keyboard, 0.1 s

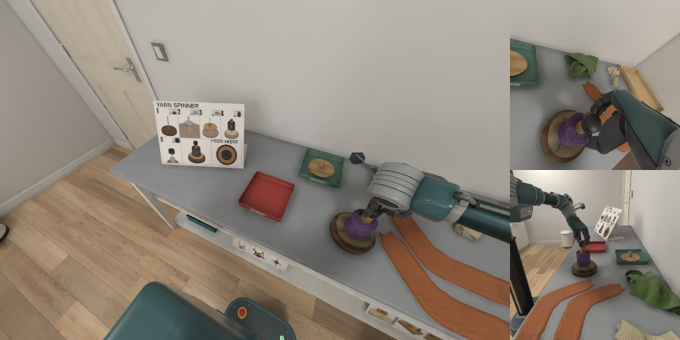R 354 457 246, -1 100 1, 93 0 36, 44, tips 15 17 124, 24 76 125, 6 77 125, -10 40 66, -21 40 59. Base. Camera 633, 0 75 67, 100 0 0

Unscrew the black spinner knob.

> e3
